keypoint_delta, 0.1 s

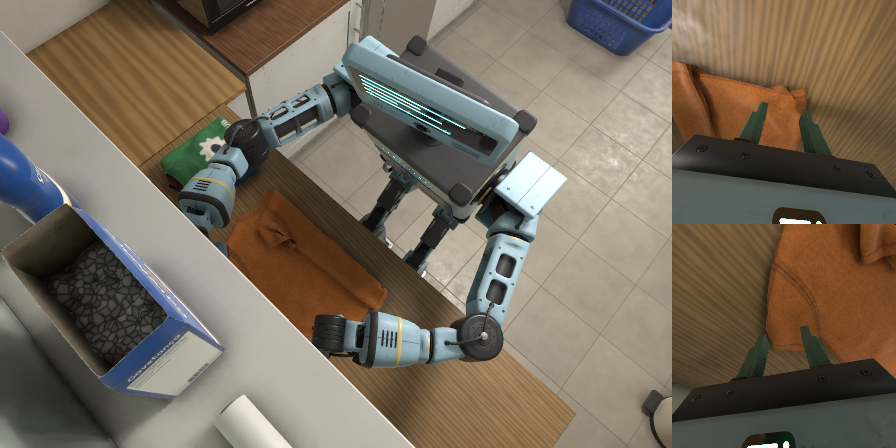R -290 1158 357, 10 100 -2, 97 -9 22, 46. L 5 1167 174, 1 100 7, -74 5 -67, 45. Base. Camera 2134, 2 92 39, 100 -2 0

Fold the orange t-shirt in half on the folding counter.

R498514486496496483480503522 L490510497496498487504502493 B500500500
